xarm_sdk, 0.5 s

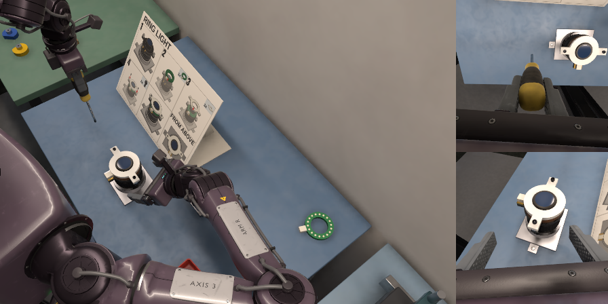R 327 -26 1024, -14 77 -62, 98 19 1, 102. L 366 224 1181, 0 -1 -100, -29 -96 1, 28. Base. Camera 73 -474 1937, 43 32 -85, 64 -77 4
right.set_servo_cartesian([327.1, -26.2, 1023.9, 178.8, -51.4, 102.0])
right.set_gripper_position(788)
left.set_servo_cartesian([366.0, 223.6, 1180.7, 179.5, -0.2, -17.1])
left.set_gripper_position(220)
base.move(0.0, 0.0, 0.0)

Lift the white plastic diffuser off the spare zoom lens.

right.set_servo_cartesian([330.5, 4.3, 1034.8, 178.5, -35.2, 107.9])
left.set_servo_cartesian([379.7, 288.1, 1180.4, 179.8, 0.1, -19.7])
left.set_gripper_position(0)
base.move(-0.1, -0.1, 0.0)
